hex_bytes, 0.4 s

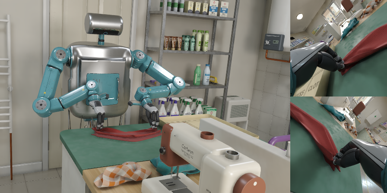R -203 520 1547, 2 100 -6, 40 -7 -92, 0, tips 15 39 125, 22 50 126, 6 49 125. L 88 522 1627, 20 94 -28, -55 34 76, 0, tips 15 -37 125, 21 -49 125, 7 -48 125. Base. Camera 1417, 2 21 98, 100 -7 0

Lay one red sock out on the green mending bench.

7F086284F800800800FFF800800800800800800800800800807796861800800800FFF800800800800800800800800800800800800
